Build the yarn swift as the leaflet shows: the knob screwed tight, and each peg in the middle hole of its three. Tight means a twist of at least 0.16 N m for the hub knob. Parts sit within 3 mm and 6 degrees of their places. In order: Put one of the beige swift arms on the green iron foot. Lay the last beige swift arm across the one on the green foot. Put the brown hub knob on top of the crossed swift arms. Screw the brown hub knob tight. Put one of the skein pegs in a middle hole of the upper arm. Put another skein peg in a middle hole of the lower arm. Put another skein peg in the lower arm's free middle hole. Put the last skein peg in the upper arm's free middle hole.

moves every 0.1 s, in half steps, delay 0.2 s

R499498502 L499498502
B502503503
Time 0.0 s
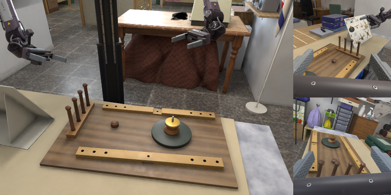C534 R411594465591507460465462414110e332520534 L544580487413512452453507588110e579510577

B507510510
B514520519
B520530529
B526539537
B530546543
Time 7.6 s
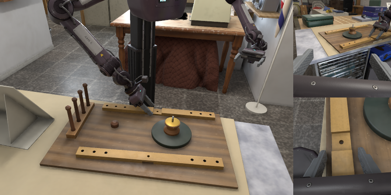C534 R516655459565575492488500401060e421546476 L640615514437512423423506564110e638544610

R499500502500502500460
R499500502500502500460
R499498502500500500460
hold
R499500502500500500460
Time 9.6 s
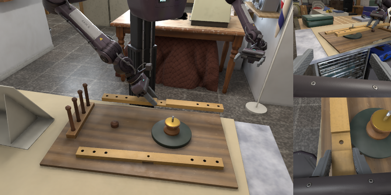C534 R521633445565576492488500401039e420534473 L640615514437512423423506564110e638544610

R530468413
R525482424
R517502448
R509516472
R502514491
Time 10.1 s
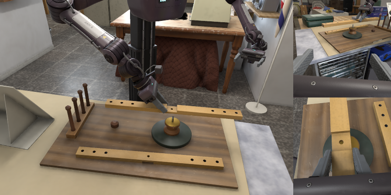C534 R529627423565576492488500401039e427543468 L640615514437512423423506564110e638544610

hold
R498500503498500499500
hold
hold
hold
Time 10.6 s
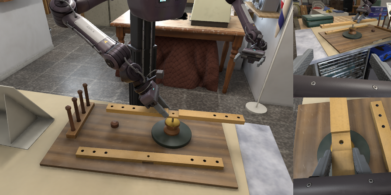C534 R529629422565575491487500401039e428545468 L640615514437512423423506564110e638544610

hold
R499494502
hold
hold
hold
hold
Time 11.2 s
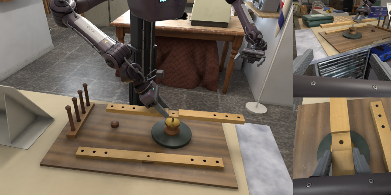C534 R529629422565575491487500401039e428544468 L640615514437512423423506564110e638544610

R499500504
R499502504
R499506502
R497508500e508502493
R499510502
R497508500
R498508503
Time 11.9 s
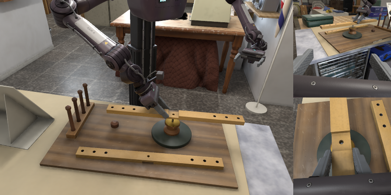C534 R529631422565575491487500401039e428545467 L640615514437512423423506564110e638544610

R499508502
R499508502
R498510503
R499508502
R499508502
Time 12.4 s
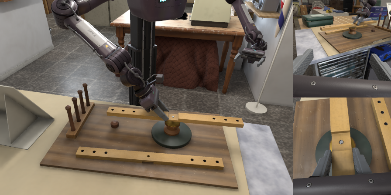C534 R529634422565575491487500401039e429546467 L640615514437512423423506564110e638544610

R499508502
R498510503
R498508503
hold
R499498502
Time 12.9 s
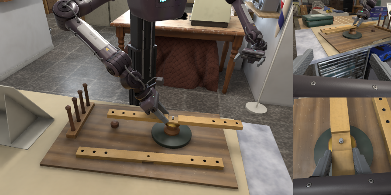C534 R529637422565575491487500401039e430548467 L640615514437512423423506564110e638544610

hold
hold
R499500502500500500520
hold
hold
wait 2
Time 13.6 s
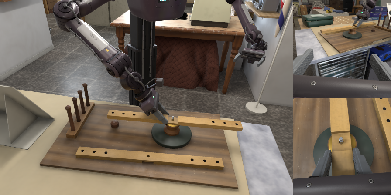C534 R529638422565575491487500401055e430548467 L640615514437512423423506564110e638544610

hold
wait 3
R497468500
R495434496
R480418483
R466420469
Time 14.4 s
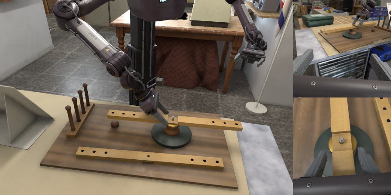C534 R529633422565575491487500401059e428544467 L640615514437512423423506564110e638544610

R447446450501498496500
R435480434
R430516430501496496500
R433538432
R438556439500498497500
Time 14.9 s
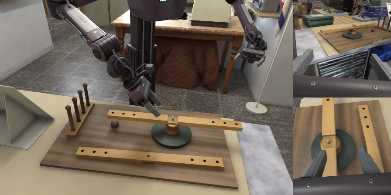C534 R516620409567574492488500401059e426538468 L640615514437512423423506564110e638544610

R444564445
R449562452498500499500
R456558459498500499500
R467546470498500499500
R477530480498500499500
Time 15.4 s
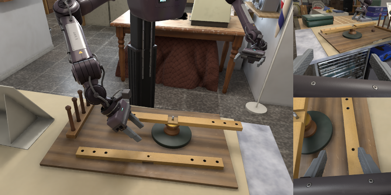C534 R501636393569572494490500400059e437548462 L640615514437512423423506564110e638544610

R487514490
hold
R498498503500500500500
hold
R499500502
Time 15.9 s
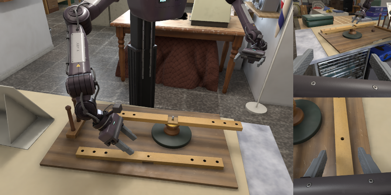C534 R497642389570571493491500400059e442551460 L640615514437512423423506564110e638544610

hold
hold
hold
hold
R499498504
hold
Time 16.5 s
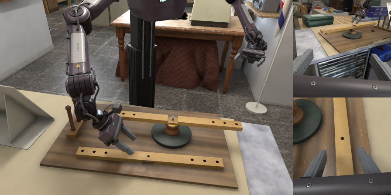C534 R497642389570571494491500400059e442551460 L640615514437512423423506564110e638544610

hold
hold
R507516500
R516536499
R521544498
R520544497e550522487
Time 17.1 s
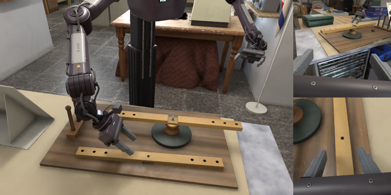C534 R498645389570571494491500400059e446553459 L639615514437512423423506564110e638544610

R516536499e543518490
R510524500e535514494
hold
R500502503
hold
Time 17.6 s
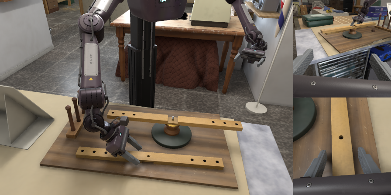C534 R502655388570571494491500400059e455557457 L640615514437512423423506564110e638544610

R500498503500498500460
R499498502500498500460
R499498502500500500460
hold
R499496504500500500460
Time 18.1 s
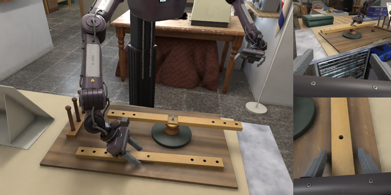C534 R502655388570571494492500400051e456558456 L640615514437512423423506564110e638544610

R499498504500500500490
R498498503500500500490
R498498503500500500490
hold
hold
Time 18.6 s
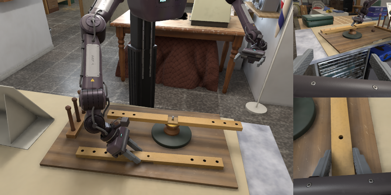C534 R502655388570571494491500400039e456557457 L640615514437512423423506564110e638544610

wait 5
R500466503
R500434503
R499406502
R501394506
R509400514500506497500
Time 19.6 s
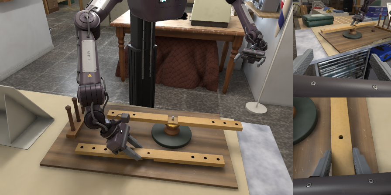C534 R502647388569572494491500400039e445550458 L640615514437512423423506564110e638544610

R522420524500512497500
R524448528498520499500
R524468525500528497500
R525482526500534497500
R527486530500534497500
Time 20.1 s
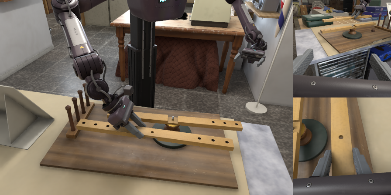C534 R506626393567573484478500402039e428540466 L640615514437512423423506564110e638544610

R531490536500534497500
R532494537498534499500
R531496538500532500500
R531496538500532497500
R532496537500532497500
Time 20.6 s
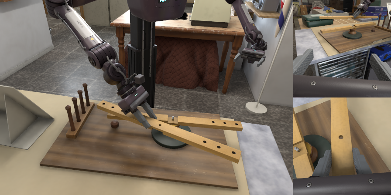C534 R515624401558572462445499416039e423537470 L640615514437512423423506564110e638544610

R531498538501532498500
R530496537498534499500
R530496540498534499500
R534498545500534500500
R538498549500534500500
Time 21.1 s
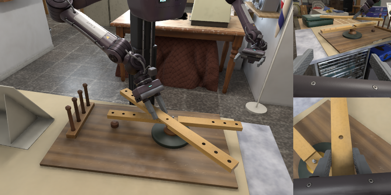C534 R523624411542572444420500440039e426543469 L640615514437512423423506564110e638544610

R536500549498532499500
R532502547498532499500
R526506539500534500500
R522510534500534500500
R515512526500534500500
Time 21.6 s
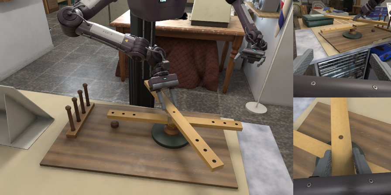C534 R533624424521572433405500470039e437559468 L640615514437512423423506564110e638544610

R509514522500534500500
R505514516498530499500
R500514510498526499500
R496512505500520500500
R496510502500514500500
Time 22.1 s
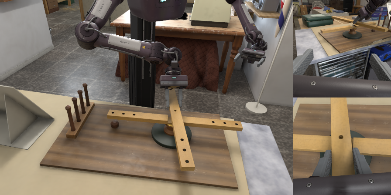C534 R537629430499572430400500502039e450568467 L640615514437512423423506564110e638544610

R496504502497508500500
hold
hold
hold
hold
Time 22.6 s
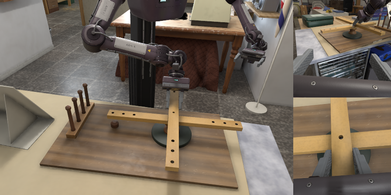C534 R536631430492571430401500512039e453570467 L640615514437512423423506564110e638544610

hold
R497498498
hold
hold
R497498500
hold
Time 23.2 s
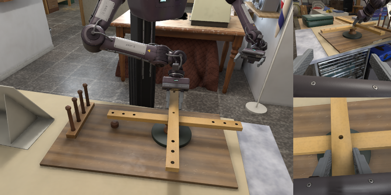C534 R536631430492571430401500512039e453570467 L640615514437512423423506564110e638544610

hold
R497498500500502500500
R498500499
R498504499498502499500
R497506498
R498508499
R497508500
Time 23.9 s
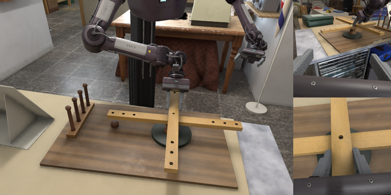C534 R536632429491571431401500513039e453570467 L640615514437512423423506564110e638544610

R496508502
R497510500
R497510500
R497508500
R499508502
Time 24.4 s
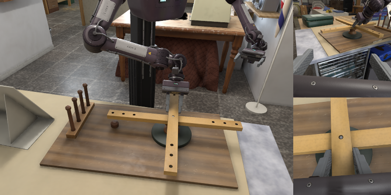C534 R536635429491571431401500513039e454570467 L640615514437512423423506564110e638544610

R497508500
R497508500
hold
hold
R494498501500490500500
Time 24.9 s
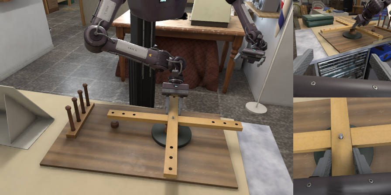C534 R536638429491571430401500513039e455570466 L640615514437512423423506564110e638544610

R492498501500480500500
R490496500500474500500
R490496500500470500500
R488498499499468502500
R488498499497470500500
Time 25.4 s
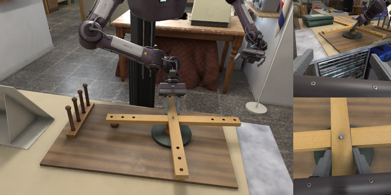C534 R535637429505572431400500494039e448563464 L640615514437512423423506564110e638544610

R488498499498470499500e470462493
R488498499500470500500
R488498499500470500500
R490498497498470499500
R490498497498468499500
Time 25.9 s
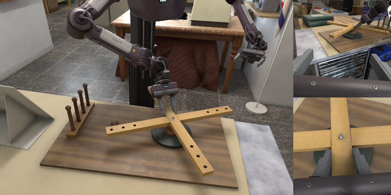C534 R532637429525572435407500464039e440552461 L640615514437512423423506564110e638544610

R490496497500470500500
R490496497499476502500
R492498497497482500500
R494498498498486499500
R494498498500492500500
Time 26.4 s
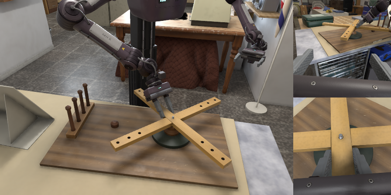C534 R530637428541571444420500440039e434546463 L640615514437512423423506564110e638544610

hold
hold
R499498502498502499500
R499498502498504499500
hold
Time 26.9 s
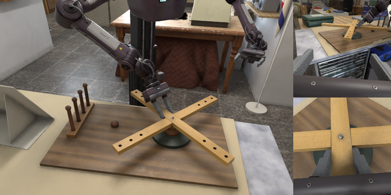C534 R530637427543572445422500438039e433545463 L640615514437512423423506564110e638544610

hold
R497498500500500500520
R498498499
hold
hold
hold
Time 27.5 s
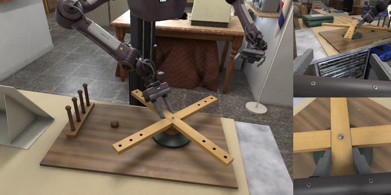C534 R530637427543572445421500439050e433545463 L640615514437512423423506564110e638544610

hold
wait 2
R499500504
hold
hold
R495496504
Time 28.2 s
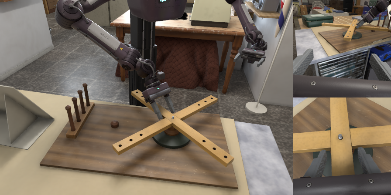C534 R530638428543572445421500439059e433545463 L640615514437512423423506564110e638544610

R480484520
R462468537
R439458544500502500500
R420454543501506498503
R407462528503510500500
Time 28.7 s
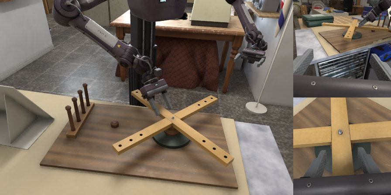C534 R525633433543572445421500439059e426539467 L640615514437512423423506564110e638544610

R400474510502514501496
R397496500502516501500
R397518498502518501491
R398536496502516501500
R404546495502514501500
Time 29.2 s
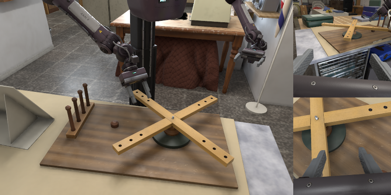C534 R498627438535573441414500449060e415523478 L640615514437512423423506564110e638544610

R414550498502512501500
R428548499502510501500
R447536500502508501500
R464526501502506501503
R482514501
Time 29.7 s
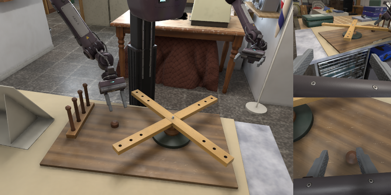C534 R475639436527574439409500459053e414523479 L640615514437512423423506564110e638544610

R493504502
hold
R499498502500500500503
R499498502500500500495
hold
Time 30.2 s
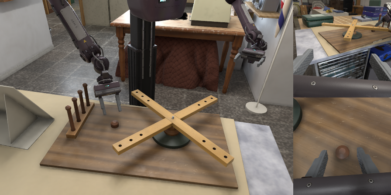C534 R472642436526575439408500461056e415524479 L640615514437512423423506564110e638544610

hold
hold
R503518492
R506538485
R509546484
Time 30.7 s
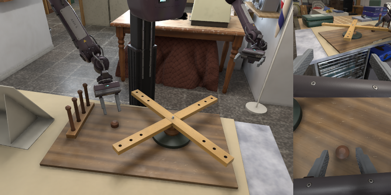C534 R472642436526575439408500461051e415525478 L640615514437512423423506564110e638544610

R508544486
R504536488
R503524492
R502512497
hold
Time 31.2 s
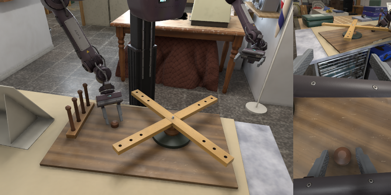C534 R474654432526575439408500461051e419535474 L640615514437512423423506564110e638544610

hold
R499498502498500499460
R499498502498500499460
R499500502500500500460
hold
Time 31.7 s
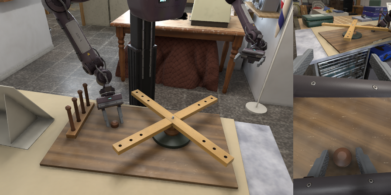C534 R474655431526574439408500461051e420536474 L640615514437512423423506564110e638544610

hold
R500498500500500500460
R499498502500500500490
R499498502500500500490
R499500502500500500490
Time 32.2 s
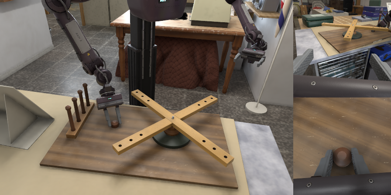C534 R474655431526575439408500461035e420535474 L640615514437512423423506564110e638544610

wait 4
R499494502 L499494502
R499482502e504484495 L499482502e501486498
R499466502e504468495 L499466502e501470498
R500454500e500458500 L499454502e500458500
R498450503e499454502 L499450502e500454500
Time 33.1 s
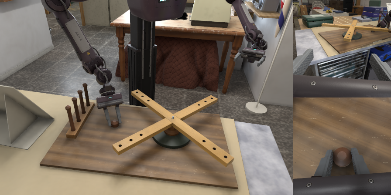C534 R474652431526575439408500461035e420531473 L640612514437512423423506564110e638540610

R498452503e500454500 L498452503e500456500
R500456500e500460500 L499456502e500458500
R499462502e501464498 L499460502e501462498
R499464502e501466498 L499462502e500466497
R499472502e506472495 L499472502e499472492
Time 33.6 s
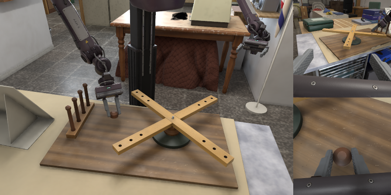C534 R474639431526575439408500461035e419519474 L640599514437512423423506564110e638528610

hold
R500498500
hold
hold
hold
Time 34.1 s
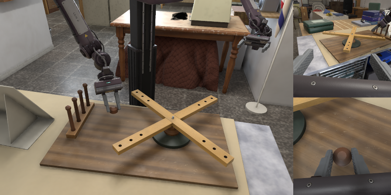C534 R474635431526575439408500461035e420515473 L640595514437512423423506564110e638524610

R531490496500490500500
R567484488500478500500
R590480483500472500500
R603476480500468500500
R609474482500464500500
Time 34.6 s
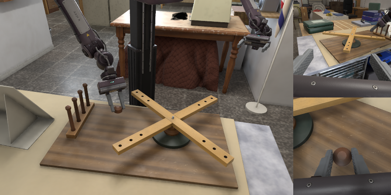C534 R484633429532575442413500451035e421516472 L640595514437512423423506564110e638524610

R608474483500464500500
R606474482500466500500
R604476481500468500500
R606480479500470500500
R603488482500470500500
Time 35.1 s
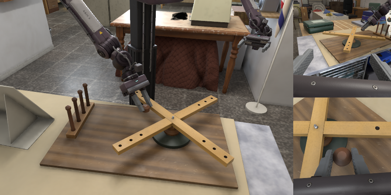C534 R514626424549575455433500426035e428520465 L640595514437512423423506564110e638524610

R581500488500468500500
R554512495500470500500e541514476
R526518499501476498500e530508483
R507516500500484497500
R499510502498492499500
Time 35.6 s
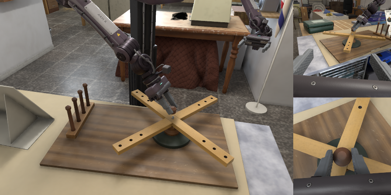C534 R537627420560575471457500410035e440525458 L640595514437512423423506564110e638524610

hold
hold
hold
hold
hold
hold
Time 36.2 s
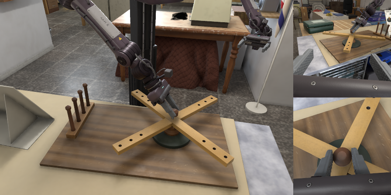C534 R537629420562574474462500407035e441526458 L640595514437512423423506564110e638524610

R498498499
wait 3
R498500503
hold
R498504503
R498508503
R498510503
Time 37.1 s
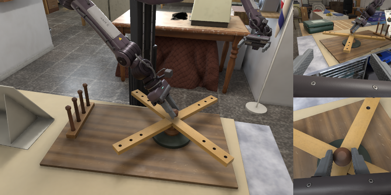C534 R537629420562574474462500408035e441526458 L640595514437512423423506564110e638524610

R497510500
R497508500
hold
hold
R499500502
